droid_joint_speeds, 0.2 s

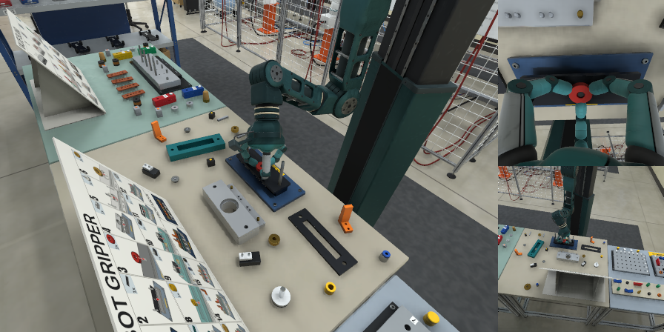R joints -15 -9 130 38 -102 124, 301 128 35, 1 0 -100, -8 -100 0, 29, tips 0 -24 135, 20 11 136, -19 11 136. Torso joints 671. Base. Camera 433 659 551, -13 -72 -68, -99 14 4

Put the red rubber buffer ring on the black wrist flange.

[0.00, 0.00, 0.00, -0.01, 0.01, 0.02, 0.79, 0.000, -0.016, 0.008, 0.025, 0.008, 0.008, -0.025, 0.013, 0.008, 0.000, 0.000, 0.000, 0.00]
